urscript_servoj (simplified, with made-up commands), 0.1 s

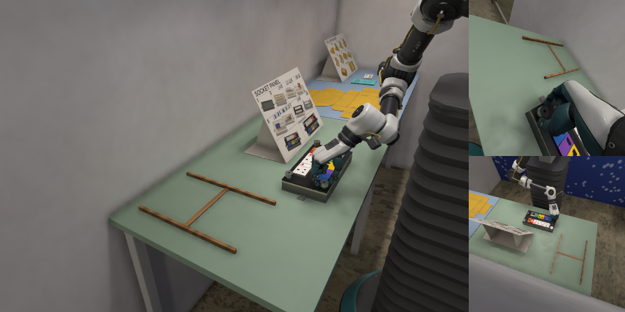R joints -45 18 123 -24 -62 75, 190 -364 67, 1 -1 -100, 63 -78 1, 16, tips 13 25 124, 18 67 125, 7 44 70, -10 42 63, -22 41 57. Torso joints 454. Base. Camera 963 -96 599, -69 -54 -48, -60 80 -4
servoj([-0.7804, 0.3190, 2.1453, -0.4206, -1.0868, 1.3054])
rq_move(213)
set_thumb([0.013, 0.025, 0.124])
set_index([0.018, 0.067, 0.125])
set_middle([0.007, 0.044, 0.070])
set_ring([-0.010, 0.042, 0.063])
set_little([-0.022, 0.041, 0.057])
set_torso([0.454])
set_base([0.000, 0.000, 0.0000])

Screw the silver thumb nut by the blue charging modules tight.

servoj([-0.7812, 0.3199, 2.1455, -0.4204, -1.0870, 1.3063])
rq_move(236)
set_thumb([-0.001, 0.032, 0.124])
set_index([0.032, 0.060, 0.125])
set_base([0.000, 0.000, -0.0003])
